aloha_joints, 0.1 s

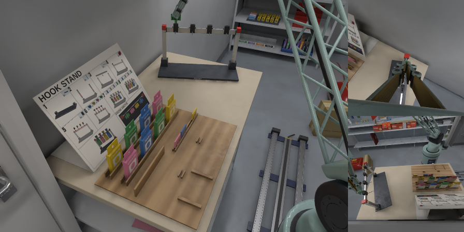R joints 51 45 53 28 75 -77, 787 -691 1147, 44 17 -88, 35 -94 -1, 3. Torso joints 10. Base. Camera 293 427 1529, 31 -70 -64, -91 -42 1
[0.888, 0.788, 0.918, 0.484, 1.305, -1.345, 0.01, 0.010, 0.000, 0.000, 0.000]

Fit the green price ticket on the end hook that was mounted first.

[0.889, 0.782, 0.943, 0.486, 1.281, -1.358, 0.00, 0.010, 0.000, 0.000, 0.000]
